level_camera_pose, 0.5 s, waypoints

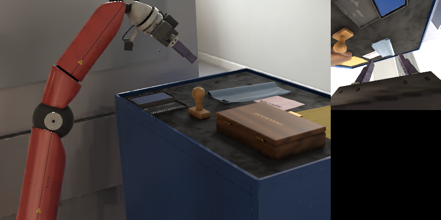R 36 322 1421, 67 73 17, -25 0 97, 70. Camera 1412, -2 32 95, 100 7 0
R509581605567573517475500597070

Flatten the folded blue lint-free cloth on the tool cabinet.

done
